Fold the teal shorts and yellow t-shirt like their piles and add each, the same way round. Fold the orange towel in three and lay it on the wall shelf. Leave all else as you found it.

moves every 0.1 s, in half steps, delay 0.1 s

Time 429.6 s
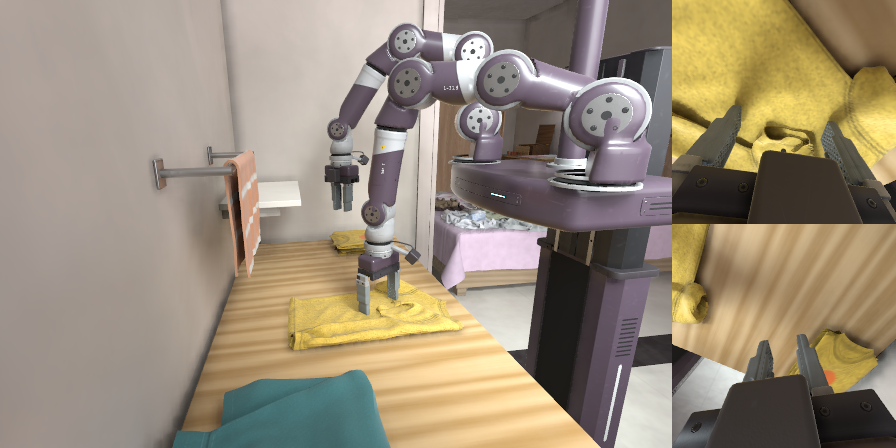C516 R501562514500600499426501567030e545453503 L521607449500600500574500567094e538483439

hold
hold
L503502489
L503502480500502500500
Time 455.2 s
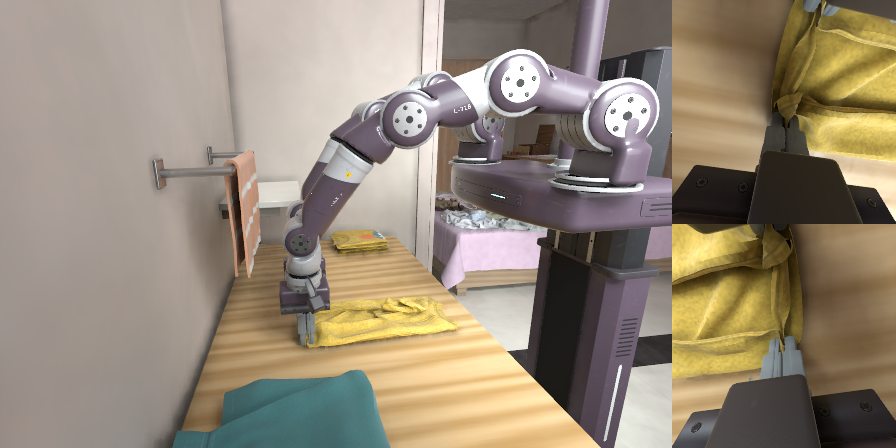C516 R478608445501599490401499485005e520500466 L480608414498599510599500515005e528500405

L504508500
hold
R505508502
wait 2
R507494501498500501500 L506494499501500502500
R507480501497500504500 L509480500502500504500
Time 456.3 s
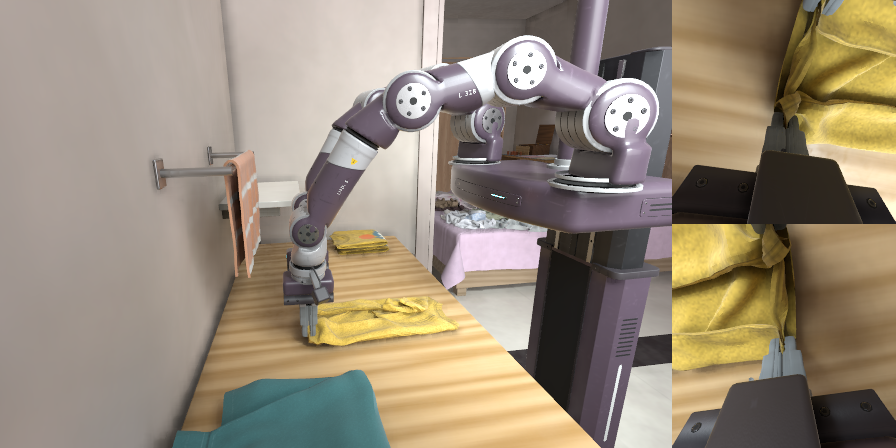C516 R479600445497599486401495485005e523490468 L481600414493599512599505515005e530490404

R512470501497500508500 L514470502500500509500
R520470503497498508500 L522468502500500509500
R522470504499500507500 L524470503499500507500
R524470503500500509500 L524470503497500508500
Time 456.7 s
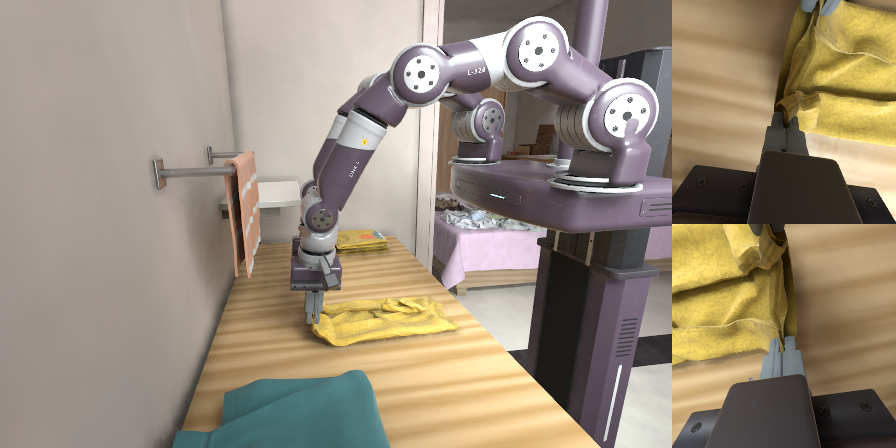C516 R482594445492598484402489485005e526482468 L485594414487598512598511515005e533481404

R524470503500500509500 L524472503497500508500
R522470504497500508500 L525470505499500507500
R522472504497500508500 L525470505500502509500
R524472503500500509500 L524472503498500510500
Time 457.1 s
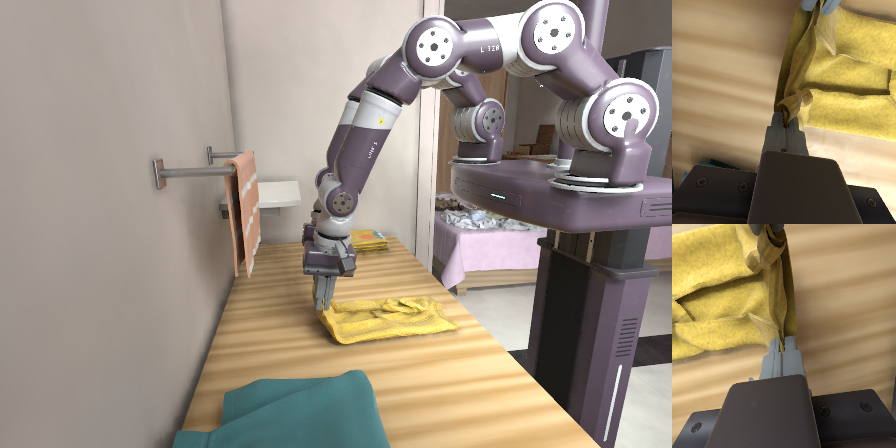C516 R487586446484597483403482486005e532473470 L490586415480597511597518514005e539472405

R526478502500500509500 L526478502497500508500
R527484504498500510500 L527484504497500508500
R525486505498500510500 L527488504498500510500
R527486504499500507500 L530488505500500509500
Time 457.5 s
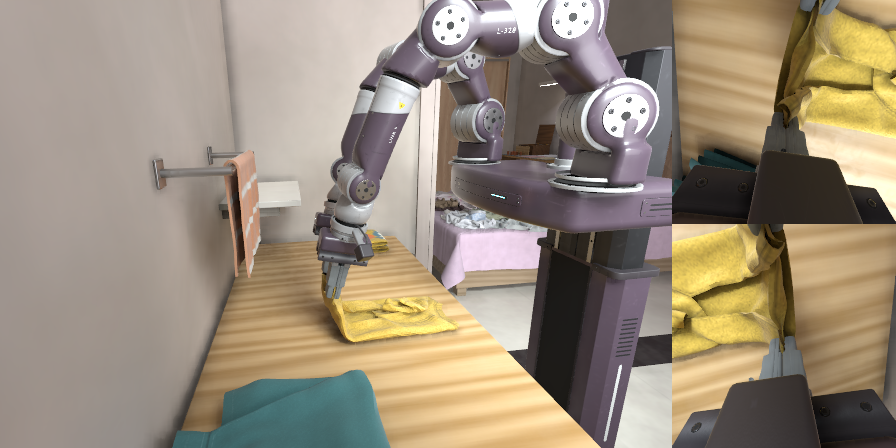C516 R492582447478596483404475486005e539468471 L495582416474596510596524514005e545467406

R529488503499498507500 L530486505500500509500
R524488503498500510500 L526488502498500510500
R515494503 L519494501
hold
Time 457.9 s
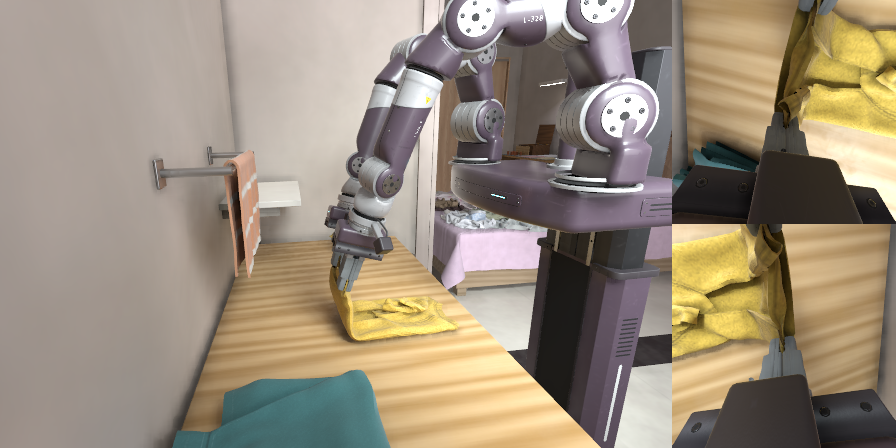C516 R497579447472594482406469486005e546466472 L501579417468594509594531514005e554465406

R500504500 L500504500
hold
hold
hold
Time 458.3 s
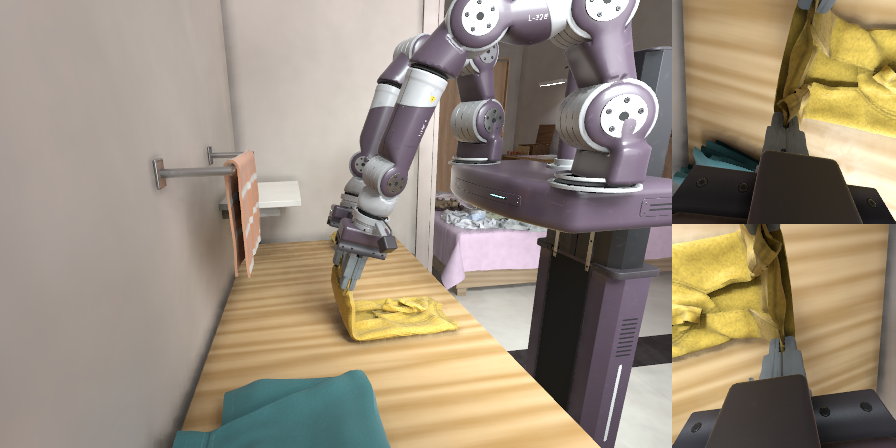C516 R497579447472594482406470486005e546466472 L501579417468594509594531514005e554465406

B496500500
B484500500
B469500499
B456500499
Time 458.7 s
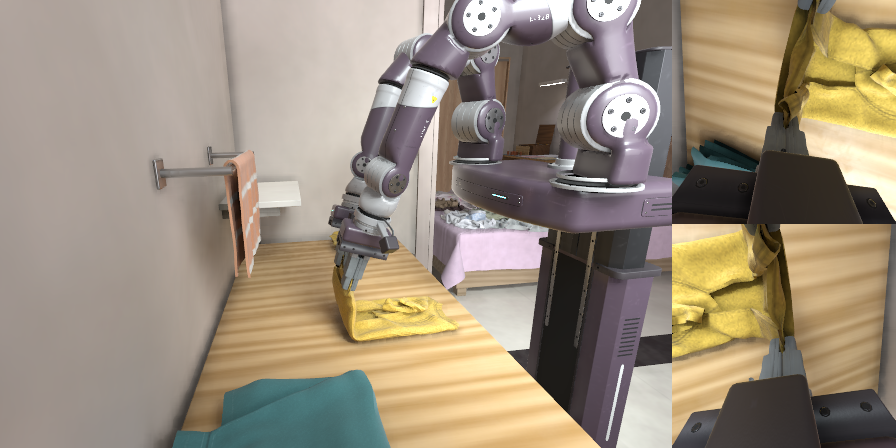C516 R501580448473595482406470486005e553466473 L504580417469594509594530514005e560465407

B449500499
B450500499
B457500499
B469500500
